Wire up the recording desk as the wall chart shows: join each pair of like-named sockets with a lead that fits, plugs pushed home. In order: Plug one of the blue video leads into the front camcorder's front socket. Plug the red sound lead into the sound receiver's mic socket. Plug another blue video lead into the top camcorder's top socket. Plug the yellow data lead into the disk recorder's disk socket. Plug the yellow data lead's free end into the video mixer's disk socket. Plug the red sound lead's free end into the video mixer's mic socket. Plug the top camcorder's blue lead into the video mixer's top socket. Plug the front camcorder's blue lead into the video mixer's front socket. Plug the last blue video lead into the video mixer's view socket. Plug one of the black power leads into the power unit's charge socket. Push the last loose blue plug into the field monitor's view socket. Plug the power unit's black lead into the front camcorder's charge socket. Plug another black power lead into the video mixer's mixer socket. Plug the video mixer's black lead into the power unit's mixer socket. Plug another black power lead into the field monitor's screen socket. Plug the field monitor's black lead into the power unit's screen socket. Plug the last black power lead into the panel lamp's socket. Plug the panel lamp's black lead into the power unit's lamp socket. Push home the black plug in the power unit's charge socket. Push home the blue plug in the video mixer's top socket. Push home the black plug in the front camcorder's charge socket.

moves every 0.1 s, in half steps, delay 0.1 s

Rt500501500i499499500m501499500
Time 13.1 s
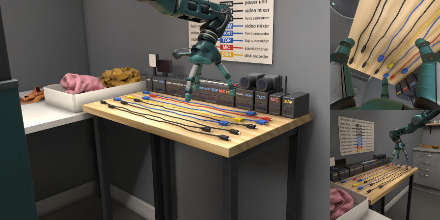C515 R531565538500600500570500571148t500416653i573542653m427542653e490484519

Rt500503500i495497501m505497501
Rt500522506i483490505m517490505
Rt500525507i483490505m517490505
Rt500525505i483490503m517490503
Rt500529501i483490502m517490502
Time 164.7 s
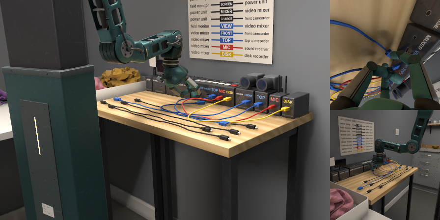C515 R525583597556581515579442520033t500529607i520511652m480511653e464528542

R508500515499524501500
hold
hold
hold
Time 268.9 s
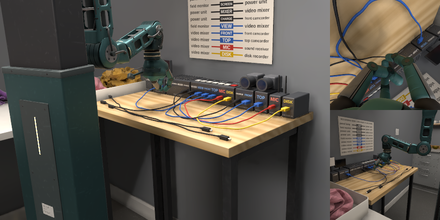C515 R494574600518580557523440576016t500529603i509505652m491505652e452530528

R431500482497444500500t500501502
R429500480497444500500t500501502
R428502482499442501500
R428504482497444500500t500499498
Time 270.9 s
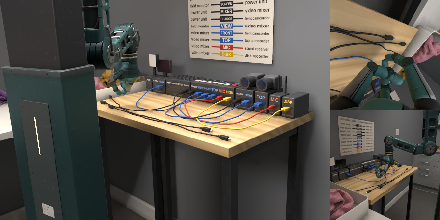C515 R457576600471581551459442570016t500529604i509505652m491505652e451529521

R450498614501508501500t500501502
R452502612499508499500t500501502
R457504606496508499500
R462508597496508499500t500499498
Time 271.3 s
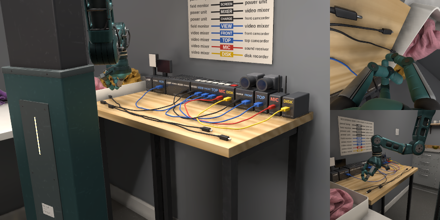C515 R446575627474581553464441573016t500529606i509505652m491505652e453529541

R468516578
R477524557500502500500
R488528529500502500500
R496526507
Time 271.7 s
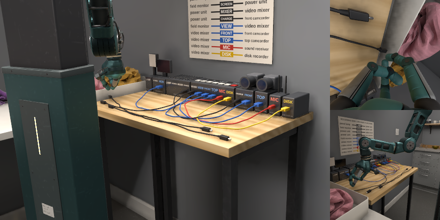C515 R440579642476582552466443575016t500528604i509505652m491505652e451524558

R501516499
Rt500501501
Rt500501502
Rt500501502
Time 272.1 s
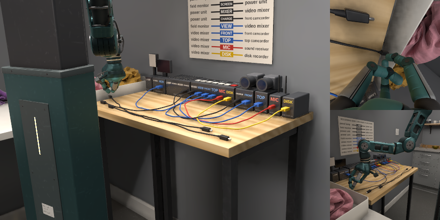C515 R440582643477582552467443575016t500529604i509505652m491505652e451524560

Ri507504500m493504500
Rt500499498
hold
hold
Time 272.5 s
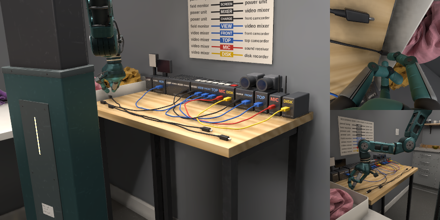C515 R440582643477582552467443575024t500529605i514508652m486508652e451524560

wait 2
Rt500501501
hold
Rt500501502
Rt500500502
hold
Rt500500501
hold
R499502499
R497512500
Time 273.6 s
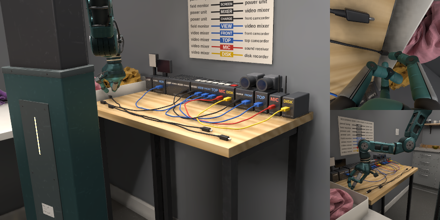C515 R440582643477582552467443575027t500530607i516509652m484509652e451524560

R496524499
R497526497
R498522496
R500512497
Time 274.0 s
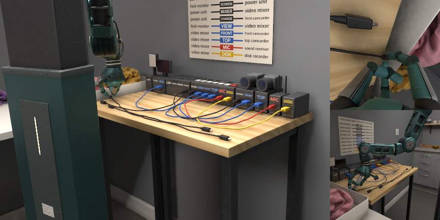C515 R439586642477582552467443575027t500530607i516509652m484509652e451524560

hold
R500502500
hold
hold
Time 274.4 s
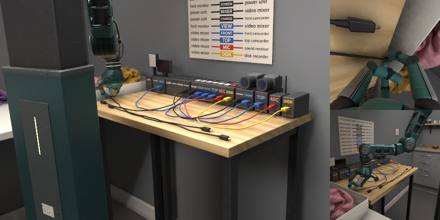C515 R439588642477582552467443575027t500530607i516509652m484509652e451524559

hold
Ri493496500m507496500
hold
hold
Ri493496499m509495499
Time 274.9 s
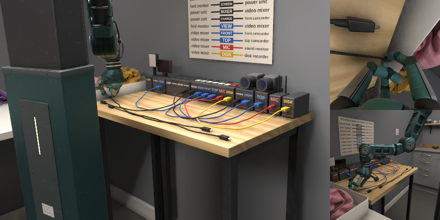C515 R439588642477582553467443575023t500530607i513507653m487508653e451524560

Ri490494497m510495498
Ri489494496m511494496
Ri486492493m514492493
Ri485492491m514492492
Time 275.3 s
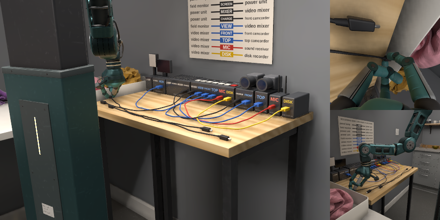C515 R439587642477582553467442575021t500529607i512507655m488507655e451524559

hold
Rm513492493
hold
hold
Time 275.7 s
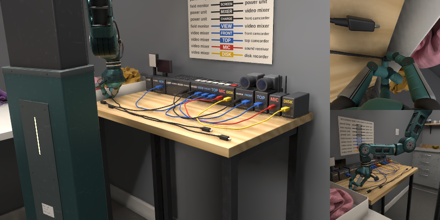C515 R439587642477582553467442575021t500530607i511507654m488507655e451524559

R500484500
R504466498499502501500
R526452491501514501500
R554452478501526501500
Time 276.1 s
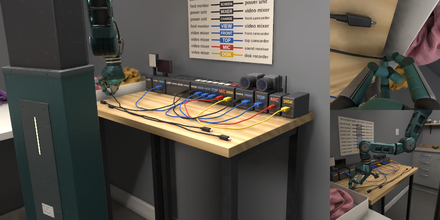C515 R439584642477582553467443575021t500530607i511506654m488507655e451524559

R581464465501538501500
R597478457503548500500
R597488447503554500500
R590492441501556499500
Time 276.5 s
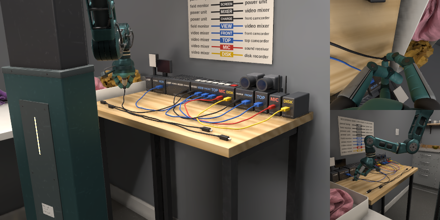C515 R458576634494581559492441580021t500530607i511506654m488507655e454527551

R580496437501554499500
R574498435501554499500
R575500433503556500500
R578500439503554500500
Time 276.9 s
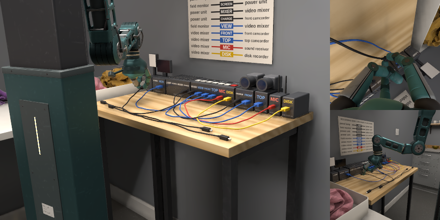C515 R474575622515580558520440578021t500530607i511506654m488507655e455529539

R584506468501552499500
R589512502500548497500
R577518528500538497500
R559522542501526499500
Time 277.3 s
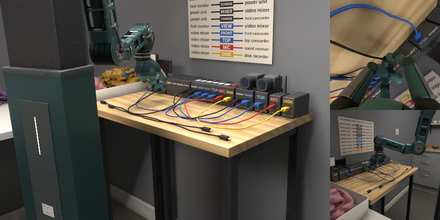C515 R492576615536579549547439564021t500530607i511506654m488507655e456529537

R541520539500516500500
R529514528500508500500
R518506519
R513500512
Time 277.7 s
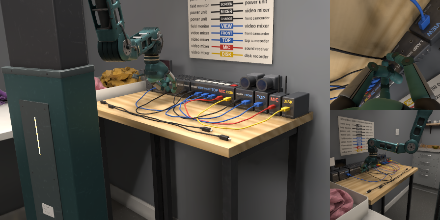C515 R503581623543579544555439556020t500529607i511506654m488507655e461527546

R507498507
hold
hold
hold
R503500500500510500500
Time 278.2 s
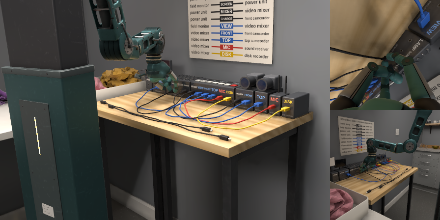C515 R504580624543579544555439557021t500530607i511506654m488507655e462527548

R507500501499518501500
R509500505
R509500508500504500500
hold
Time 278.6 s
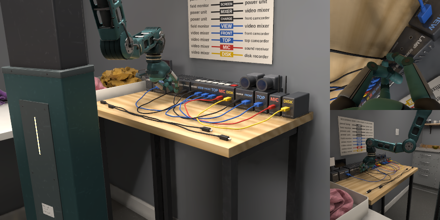C515 R505580624545579540560439552021t500530607i511506654m488507655e462526550

hold
hold
R501498501499502501500
R502500504
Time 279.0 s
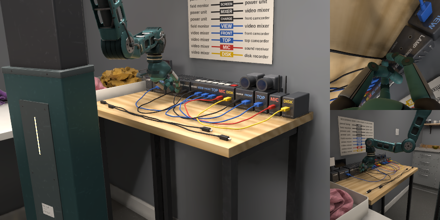C515 R506580625546579540560439552021t500530607i511506654m488507655e463526551

R503500505
R503500505
R505498507
R503500508
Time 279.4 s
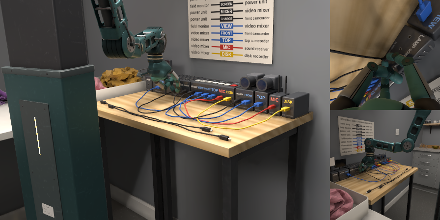C515 R506580625546580539561440552021t500530607i511506654m488507655e463526552

R506502505
R510502501500500500500
hold
R504500504
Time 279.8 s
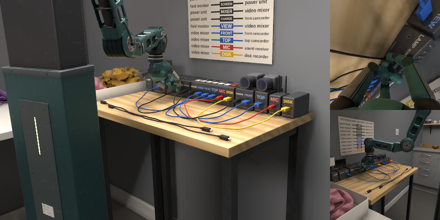C515 R507581626545580539561440552020t500529607i510506653m488507655e464525553

hold
hold
hold
Rt500500499i508504500m494503500
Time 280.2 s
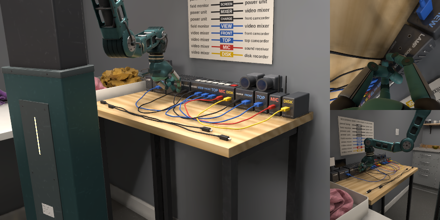C515 R507580626545580539561440552020t500530607i510506653m487507655e464525553

Rt500499500i507504499m492505500
Rt500500501
Rt500500501i506503500
Rt500500498i502501501m500500499
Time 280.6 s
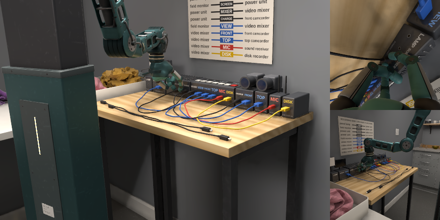C515 R508581626546580539561440552030t500529607i516509652m481511655e464525553

Rt500500497m501499498
Ri499499500
hold
Rm500500499
Rt500500501
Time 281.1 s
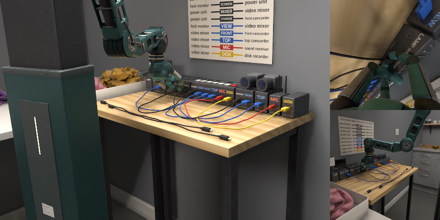C515 R508581626546580539561440552030t500529604i517510653m481511653e464525553

Rt500500502
Rt500500502
R499500499
R491500492499498501500
R484502485497496503500
R483504483496496504500
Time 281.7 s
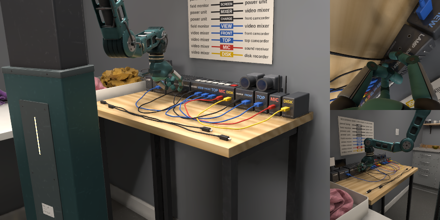C515 R507581626545580539561440552030t500530606i517510653m481511653e464525553

R488504487
hold
R499502499
hold
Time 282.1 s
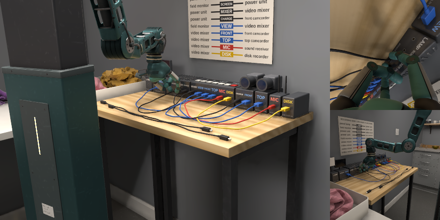C515 R504581623543582538561442554030t500529606i517510653m481511653e463526551

hold
Ri492496500m507496501
hold
Ri493496500m508495500
hold
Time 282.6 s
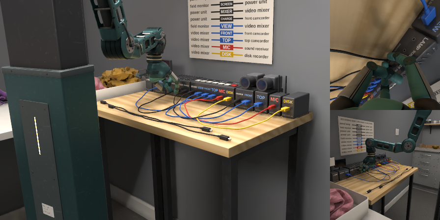C515 R504581623543582538561442554022t500529606i511507653m487508654e463526551

Rm504498499
hold
Ri498499499m504498498
Rt500500498i497498499m506497497
Rt500499497i496498498m507496496
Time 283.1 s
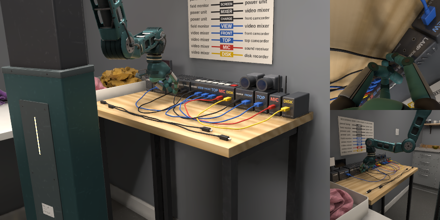C515 R504581623543582538561442554018t500529606i510506653m490506653e463526551

Rm507496496
Ri495497497m508496495
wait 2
R502500504
R505500507
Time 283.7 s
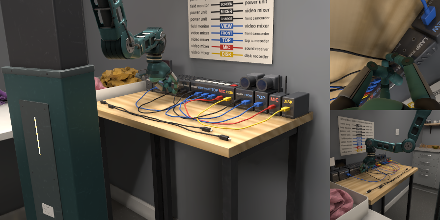C515 R505582623543582538561442554016t500528603i509505653m491505652e463526551

R508498509
R513498512500500500500t500501502i500500501m500500501
R516498515t500501500
R518496516t500500499
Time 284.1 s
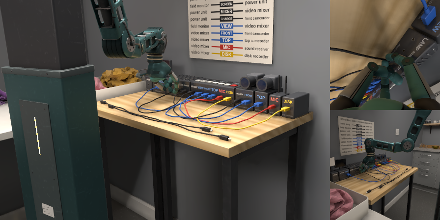C515 R505582624542582538561443555016t500529604i509505653m491505653e464525552

R518496516i499500500
R515496516m501499500
Rm502499499
hold
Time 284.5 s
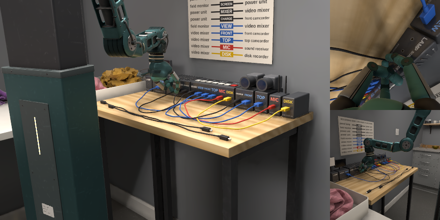C515 R506582625542583537561444556017t500529603i508505652m490506654e465525554

hold
hold
R516496512
R518496513
hold
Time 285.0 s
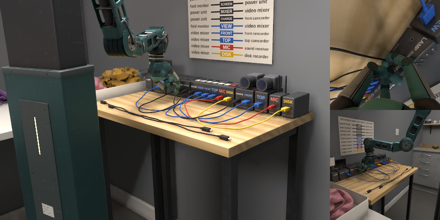C515 R506581625542583538561444556016t500528603i508505652m489506653e465525554

hold
Ri502501501m503498498
Rm505497497
Rt500500501i503502502m507496497
Ri504502502m508495496
R516498512t500501502i505503503m510494496
R509500505m511494494
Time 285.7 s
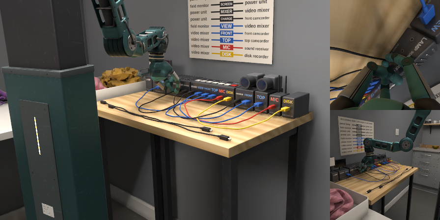C515 R506581625541583537561444556017t500529604i508505652m490506653e465525554

R500498497503500497500
R487486488501496499500
R470472479501490499500t500499499i498499499m499500500
R442468475500476500500t500499498i495497497m494503503
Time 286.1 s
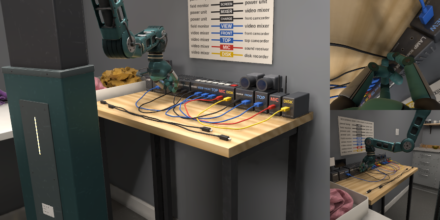C515 R505580624542582538560443556016t500529605i512507654m495503651e464526552

R419474477500460500500i496498498m493504504
R412482481504450498500m497502501
R417492488505446497500t500500501
R426496493505444497500m501500499
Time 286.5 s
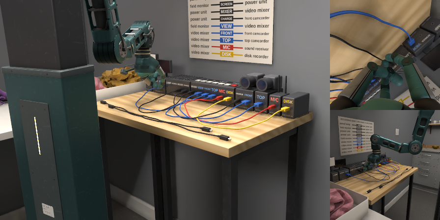C515 R488574619529581551540441570016t500529603i508505652m490506653e458528542

R430498494503444500500m501500500
R432500496500444500500t500501502
R432500496500442500500t500501502
R430502497500442500500
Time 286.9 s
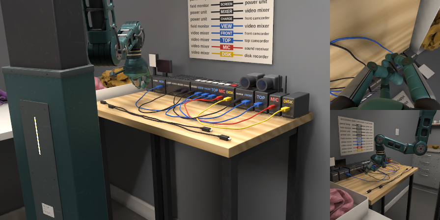C515 R472574618506580560508440580016t500529605i508505652m491505652e454529535

R430502497499444501500t500499498
R429504499497444500500
R428504500497444500500
R425504500496446499500
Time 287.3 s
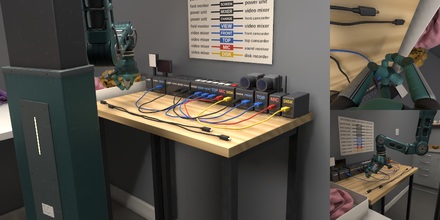C515 R456575618482581556474441576015t500529604i508505652m491505652e453529534

R425506500496452499500
R432514501497460500500
R442522502500466500500t500501501
R465528501500478500500t500501502
